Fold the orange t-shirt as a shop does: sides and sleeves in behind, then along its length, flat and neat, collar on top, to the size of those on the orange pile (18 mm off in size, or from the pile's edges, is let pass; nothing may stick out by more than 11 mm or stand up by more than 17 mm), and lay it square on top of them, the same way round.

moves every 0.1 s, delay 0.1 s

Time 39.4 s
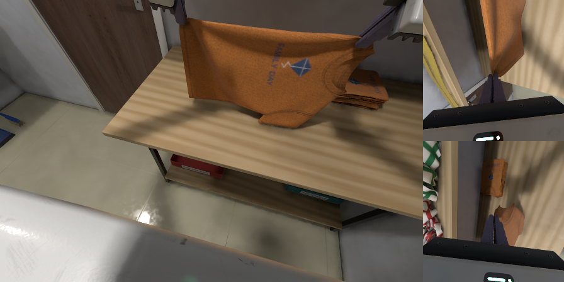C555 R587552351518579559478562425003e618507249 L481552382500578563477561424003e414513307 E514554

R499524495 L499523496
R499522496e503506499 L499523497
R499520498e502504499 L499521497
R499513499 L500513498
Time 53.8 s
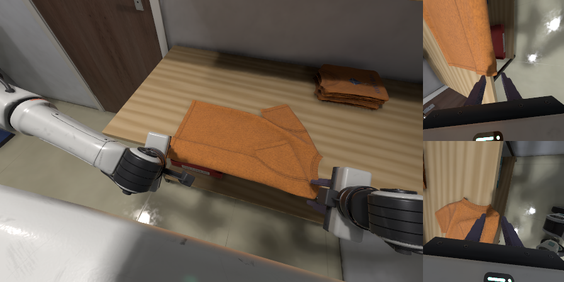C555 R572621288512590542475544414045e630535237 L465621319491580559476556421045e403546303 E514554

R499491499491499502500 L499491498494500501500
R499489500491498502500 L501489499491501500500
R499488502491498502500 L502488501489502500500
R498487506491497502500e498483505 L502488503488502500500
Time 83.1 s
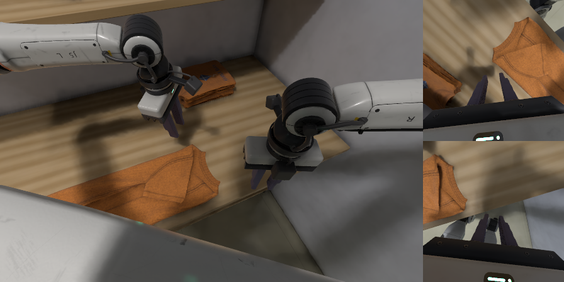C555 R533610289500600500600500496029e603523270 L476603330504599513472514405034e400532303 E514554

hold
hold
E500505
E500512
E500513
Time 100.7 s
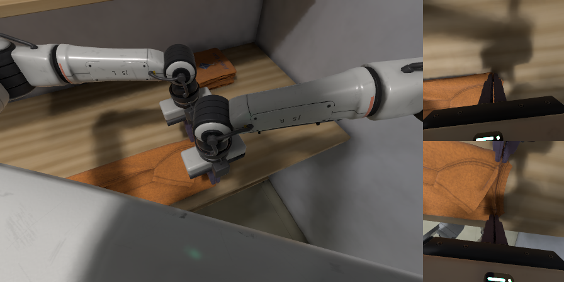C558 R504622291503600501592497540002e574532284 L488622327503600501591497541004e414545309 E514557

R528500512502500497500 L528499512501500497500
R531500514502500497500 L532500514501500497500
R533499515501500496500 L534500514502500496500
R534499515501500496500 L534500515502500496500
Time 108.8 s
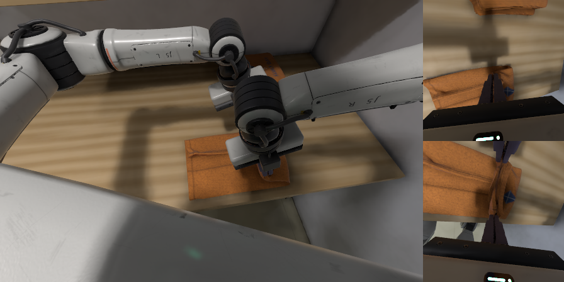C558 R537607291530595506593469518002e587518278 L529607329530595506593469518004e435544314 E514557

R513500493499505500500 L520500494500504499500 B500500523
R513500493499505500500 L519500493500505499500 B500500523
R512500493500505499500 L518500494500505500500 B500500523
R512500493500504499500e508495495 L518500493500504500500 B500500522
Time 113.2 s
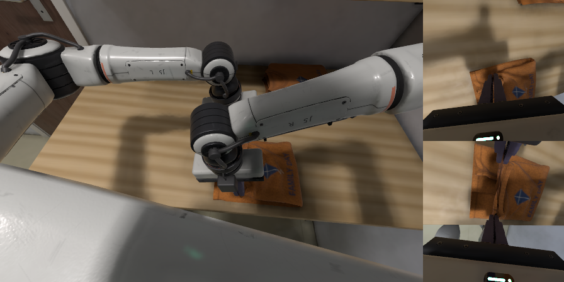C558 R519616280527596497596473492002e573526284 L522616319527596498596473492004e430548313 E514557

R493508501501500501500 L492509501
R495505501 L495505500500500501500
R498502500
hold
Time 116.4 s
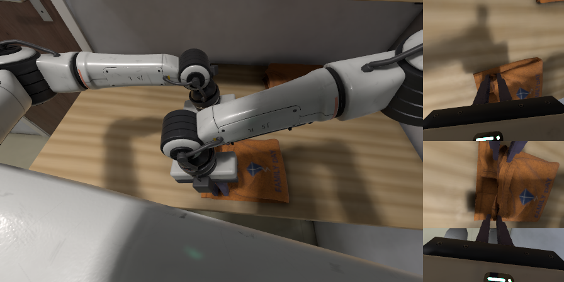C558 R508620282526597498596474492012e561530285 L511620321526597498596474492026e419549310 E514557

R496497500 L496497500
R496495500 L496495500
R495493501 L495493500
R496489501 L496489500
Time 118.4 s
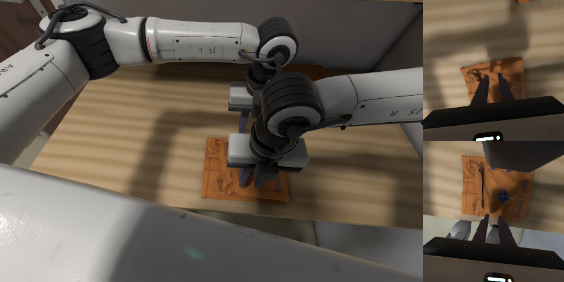C557 R524607283499600499600501492026e598525274 L527607318500600500600500492026e452538314 E514557

R500500500
R500500500500500500532 L499500500500500500532
R496500501501500500500 L494500500499500500500
R491500503502500500500 L489500499498500500500
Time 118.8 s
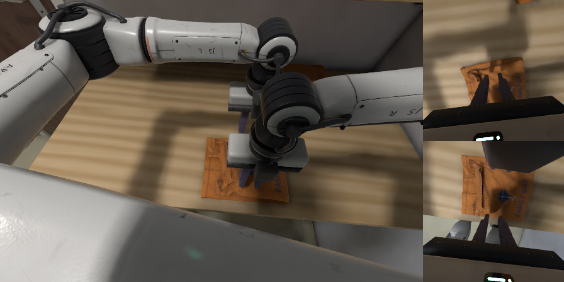C558 R524607283500600499600500492026e598525274 L526607318500600500600500492027e452538314 E514557

R487500504502500500500 L485501498497500500500
R487501504503500500500 L483501498497500500500
R486501504503500499500 L483501498497500500500
R486501504503500499500 L483501498497500501500
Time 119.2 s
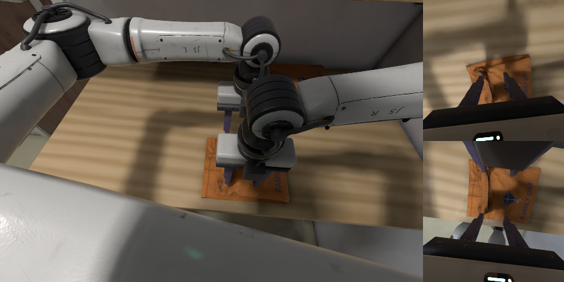C558 R519607285500600503600500492058e593525277 L520607317500600496600500492058e446539315 E514557

R488502504504500500500 L484502498496500501500
R490503504504500500500 L487503498496500500500
R492504502503500500500 L490504499497500500500
R495505502503500500500 L493505500498500500500
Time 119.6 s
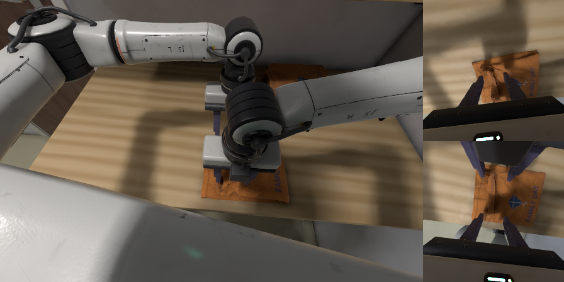C558 R514608286501600508600500492058e587525279 L514608316500600491600499492058e439540315 E514557

R498509501 L496509499
R499513500 L498512499
R499515500 L499514500
R499515500 L499515501
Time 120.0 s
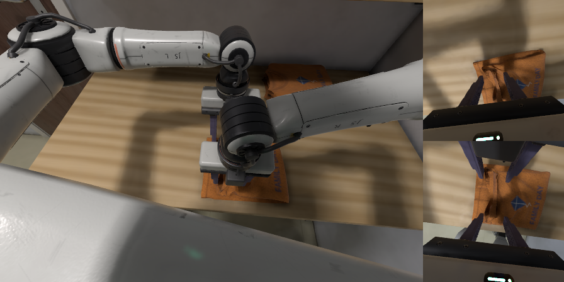C558 R513613287501599510600500492058e585527280 L512612316500599490600499492058e437542314 E514557

R499515500 L499515500
R499513500 L499512500
R500507500 L500507500
hold
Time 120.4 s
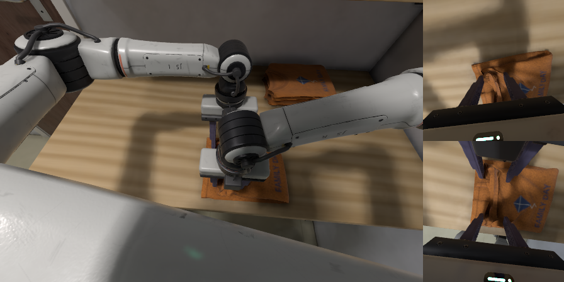C558 R512619287501599510600500492058e584530281 L512618316500599490600500492058e437545314 E514557

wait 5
R500500500500500500493 L500500500500500500493
hold
hold
hold
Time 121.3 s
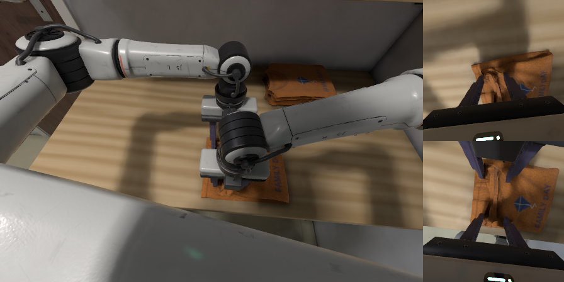C558 R512619287501599510600500492058e584531281 L512618316500599490600499492052e437545314 E514557

hold
hold
R500500500500500500494 L499499500500500500491
R498499500 L498499501
R497499500500500500493 L497498501500500500495
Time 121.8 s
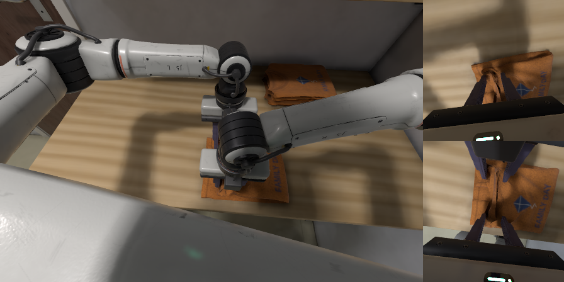C558 R512619287501599510600500492045e584531281 L511618316500599490600499492042e437545314 E514557

R497498500 L497498500
R497498500500500500494 L497498500500500500493
R497498501 L497498500
R497499501500500500493 L497498500499500500494
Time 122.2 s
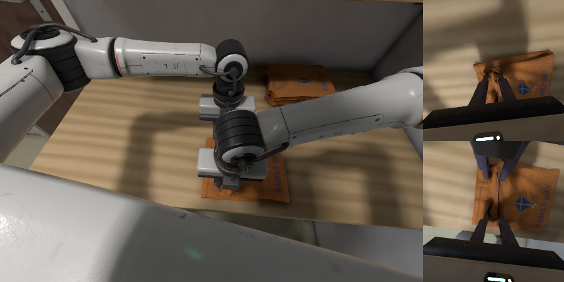C558 R511618287501599510600500492032e583530281 L510618316500599490600499492030e436545314 E514557

R497499500 L497499500
R497499500500500500492 L497499500500500501493
R497498500 L497499500
R497498500500500500494 L497499500500500500494
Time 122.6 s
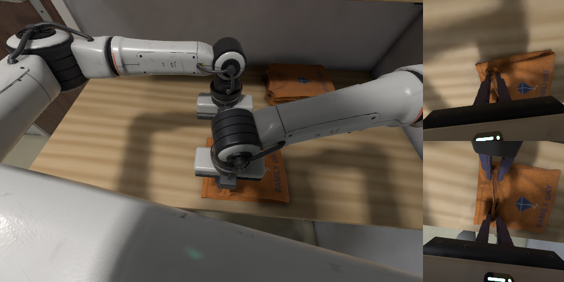C558 R510618287501599510600500492017e582530282 L509617316499599489600500492017e435544314 E514557

R497499500 L497499500
R496499500500500500496 L497499500500500500496
R496499500 L497499500
R497499500500500500495 L497499500500500500495
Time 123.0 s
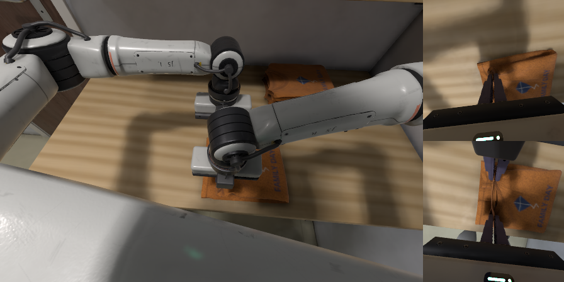C558 R508617287501599510600500492005e580530282 L508617316499599489600500492005e434544314 E514557

R497500500 L497499501
R497500500 L497499501
R497500500 L497500500
R498500500 L498500500
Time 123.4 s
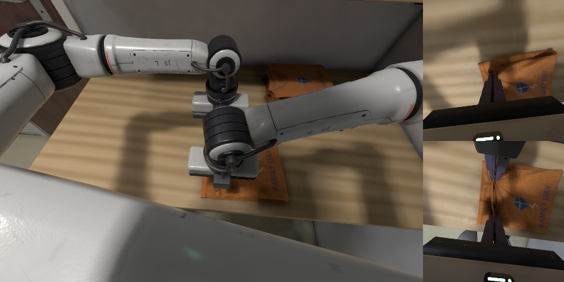C558 R507617287501599510600500492003e579530282 L506616316499599489600500492003e432544314 E514557

R499500500
L499500500
hold
hold
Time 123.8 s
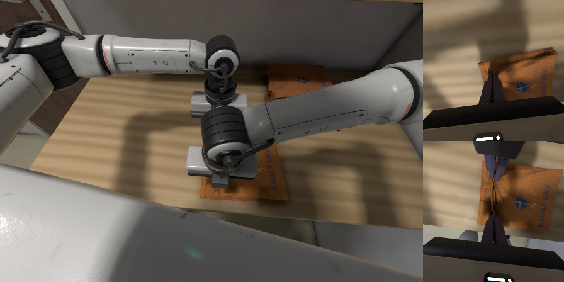C558 R506617287501599510600500492003e578530283 L505616316499599489600500492003e432544314 E514557

hold
R502496500500500499500 L502497500500501498500
R503492500500500497500 L504493500500501497500
R505489500500500495500 L505490500500500496500
R505488500499500495500 L505488500500500495500
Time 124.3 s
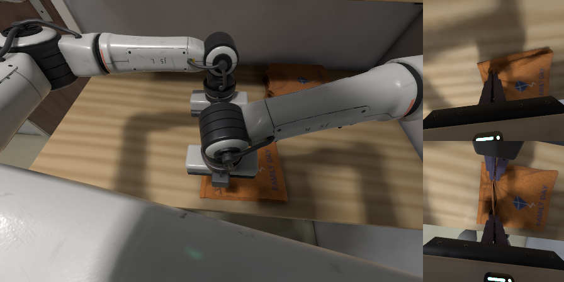C558 R507614287504599510600497492003e578529283 L507614316502599489600497491003e431543314 E514557

R506486500499499494500 L506486500500500494500
R506485499500499494500 L506486500499500493500
R506484499500500494500 L506485499499500493500
R505483500499500494500 L505483499500500494500
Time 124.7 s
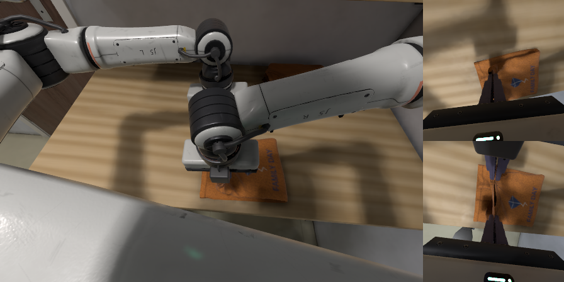C558 R510608287512599510599489493003e575524283 L509608316511599489599488492003e428542313 E514557

R505481501499500494500 L505482500500500495500
R505481500499500494500 L505482500499500495500
R504483500500500494500 L505483501499500494500
R503485500500500495500 L503484501499500495500
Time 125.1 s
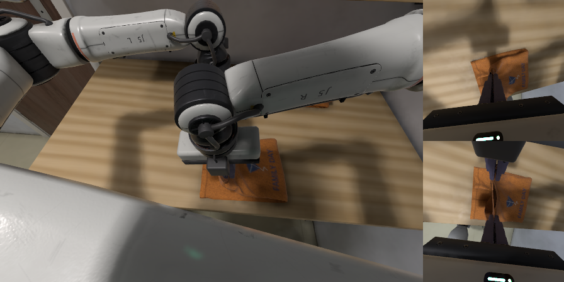C558 R512600287520597509598480493003e572519283 L511600316519597488598480492003e425540313 E514557

R502488500499500496500 L501487500500500496500
R500491500499500497500 L500490500500500497500
R497492501500500498500 L498493500
R496494501500500498500 L497494501500500498500
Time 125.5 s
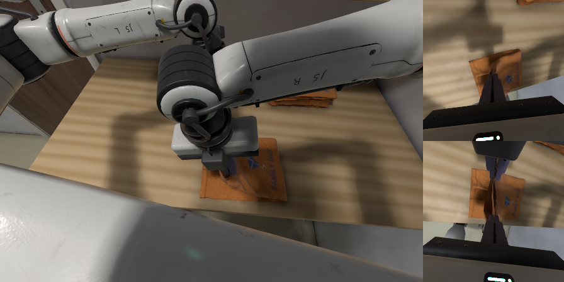C558 R512595287526596508597475493003e569516283 L512595316525596488596474492003e422539312 E514557

R497496501500500498500 L496495501500500498500
R497497501 L496497501
R498498500 L498499500
hold
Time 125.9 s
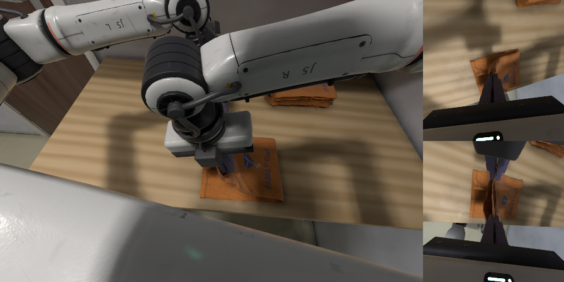C558 R511593287528596508596473493003e566514283 L510593317526596488596473492003e419539312 E514557

hold
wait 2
L500500500500500499500
hold
R498502500 L498502501
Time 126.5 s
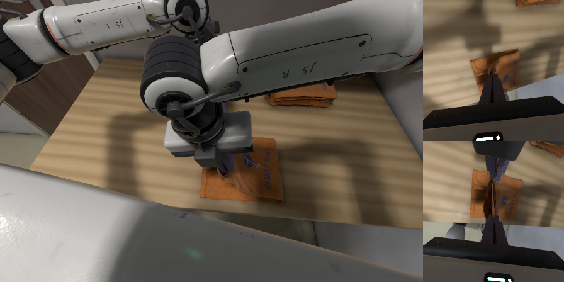C558 R511593287528596508596473493003e566514283 L510593317527596488596472492003e419539311 E514557

R496504501500501499500 L495504501
R494507501 L493506501
R493508500 L492508501
R493509500 L492509501
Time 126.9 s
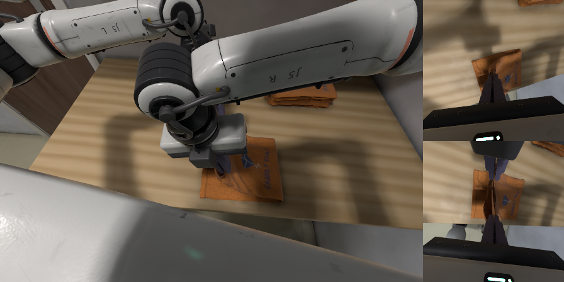C558 R509595287529595508596472492003e564515283 L508595317527596488596472492003e417540311 E514557

R492511501 L491510502
R491513501 L491512502499500500500
R490514501500500501500 L492514501499500501500
R490516500 L492516502
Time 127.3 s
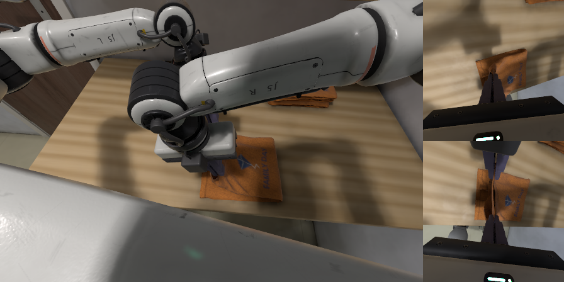C558 R505600288528596508596472492003e560518284 L504600318527596487596472492003e414542309 E514557

R491517501500500502500 L492518502501500502500
R491517501500500502500 L492518501
R492517501501500502500 L494517501500499502500e498501499
R493516500501500502500 L495515501500500502500e498502499
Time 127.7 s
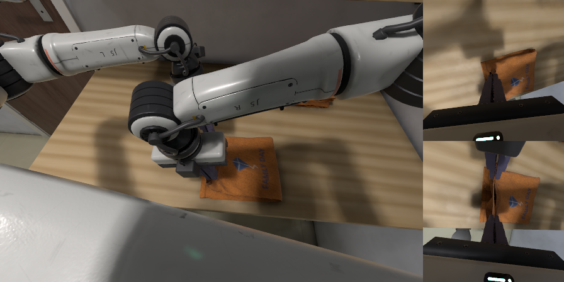C558 R501608288526596508596475492003e557523285 L501608318524596487596475492003e412544308 E514557

R495515500500500502500 L495514501e500504499
R495513500500500502500 L496513500500500502500
R496512500500500502500 L497511501
R497510501 L498509501501500501500
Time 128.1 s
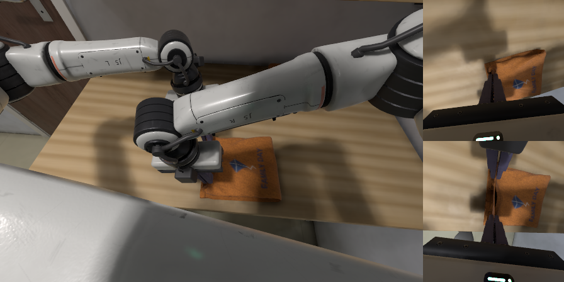C558 R499614288523597508597477492003e555527285 L499614318521597487597478492003e412546308 E514557

R498508501500500501500 L498507500501500501500
R499505500 L499504500
L500502500
hold
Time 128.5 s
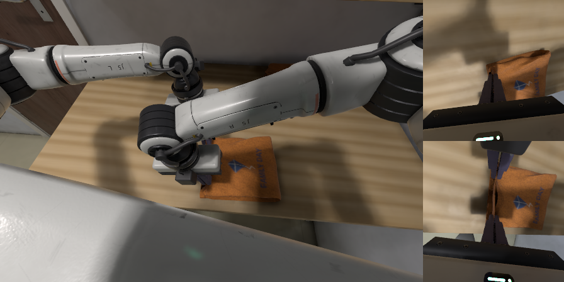C558 R498617288522597509597479492003e555529285 L498617319520597488597479492003e412547308 E514557

hold
R500500500500500500514 L500500500499500500515
R500500500500500501517 L499500500499500501517
R499500499 L498500500
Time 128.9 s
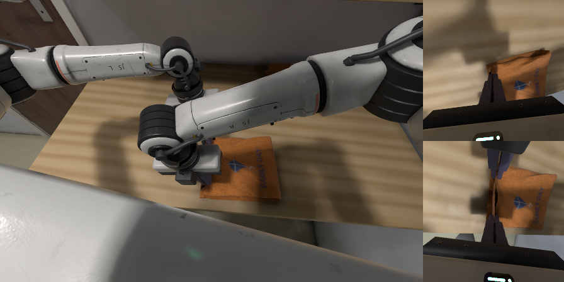C558 R498617288522597509597479492003e555529285 L498617319520597487597479492003e412547308 E514557

R497500499500500500513 L497500500500499500519
R495500499500499501500 L496500500500499500500
R494500500500500502500 L495500501500500502500
R494501500501500504500 L493502501501500505500
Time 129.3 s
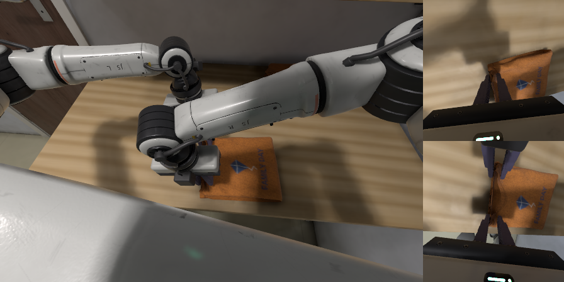C558 R497617288520598509598481492022e555529285 L497617319519597487598480493022e412547308 E514557

R493503500501500506500 L492504500501500506500
R491504500500500507500 L491505500500500507500
R490504500500500507500 L491504501500500507500
R490504499501500507500 L491504501501500507500
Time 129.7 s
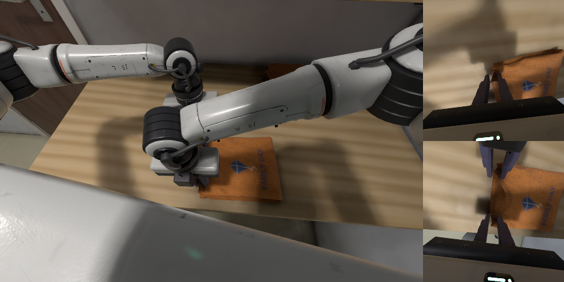C558 R493618288512599509599489492022e557530285 L493618319510599488599489493022e413546308 E514557

R491504499501500507500 L491505501501500507500
R492504500500500506500 L492504500501500506500
R493504500500500505500 L493503500500500504500
L496502500500500502500
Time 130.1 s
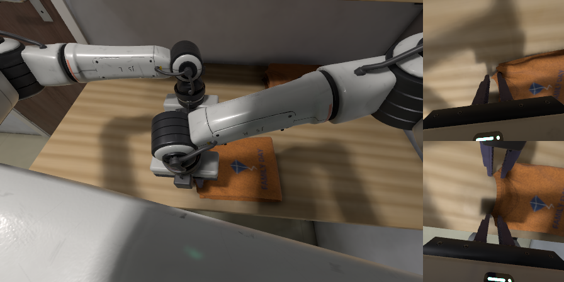C558 R489620288502599510600499492022e560532285 L489620319501599489600499493022e416545310 E514557

hold
R500500500
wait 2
R500501500 L500501500
R500502500
R500503500 L500502500
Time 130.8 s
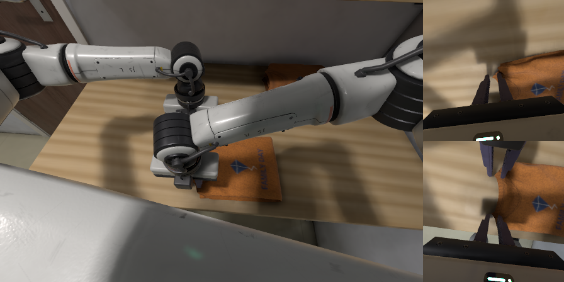C558 R489621288501599510600500492022e560533285 L489621319500599489600500493022e416545310 E514557

R500503500
R500502500 L500501500
R500502500 L500501500
R500502500
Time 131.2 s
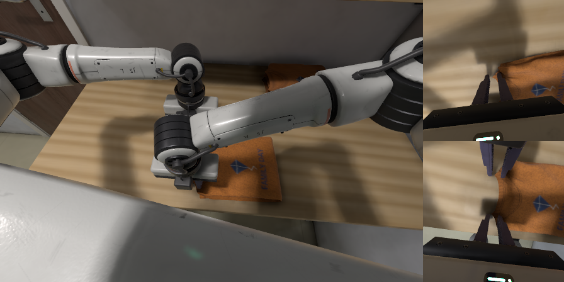C558 R489622288501599510600500492022e560533285 L489621319500599489600500493022e416546310 E514557

R500503500 L500501500
R500503500 L500501500
R500502500 L500501500
R500502500 L500501500
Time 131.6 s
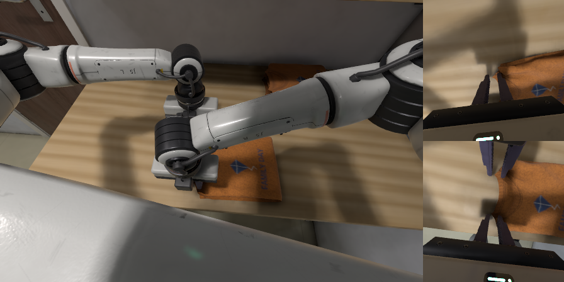C558 R489623288501599510600500492022e560534285 L489622319500599489600500493022e416546310 E514557

R500503500
R500503500 L500501500
hold
hold
